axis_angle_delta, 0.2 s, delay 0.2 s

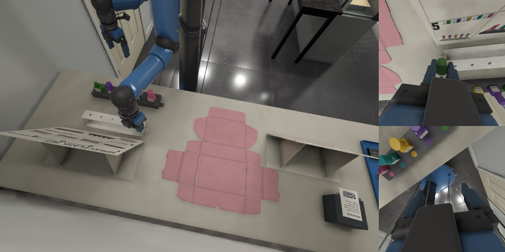R 275 24 193, 1 0 -100, 61 -79 0, 94. L 282 435 121, -1 0 -100, 69 -73 -1, 28. Base. Camera 214 814 827, -19 -40 -90, -94 33 6

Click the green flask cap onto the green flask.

right position: -1.5 -1.8 0.1; rotation: -0.78 0.63 -0.03 0.5
left position: 5.4 -11.2 1.3; rotation: -0.88 0.36 0.32 1.4; gripper: 1.9
base: 0.0 0.0 0.0
